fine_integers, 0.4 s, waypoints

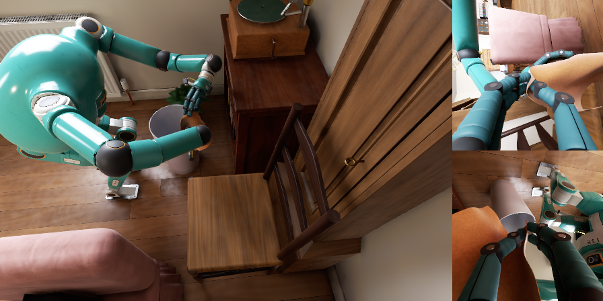R 472 -186 636, -42 47 -78, -91 -25 33, 0, tips 0 -10 147, 12 6 148, -12 7 148. L 524 -143 769, -48 -82 -32, 17 27 -95, 0, tips 0 7 146, 12 -3 146, -12 -4 148. Camera 601 -812 1502, 6 55 -84, 100 -10 0
47177,-18592,63559,-21910,18634,10050,0,0,-959,14709,1151,573,14804,-1152,666,14845,52447,-14289,76939,-6204,-22424,16173,0,0,720,14583,1152,-288,14592,-1151,-396,14815

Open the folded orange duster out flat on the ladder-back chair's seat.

47406,-19280,63761,-21943,18731,9768,0,0,1939,13042,1152,-1616,13637,-1152,-1647,13554,52622,-14584,76993,-5984,-22456,16224,7,0,-1907,13078,1152,1486,13644,-1151,1881,13531
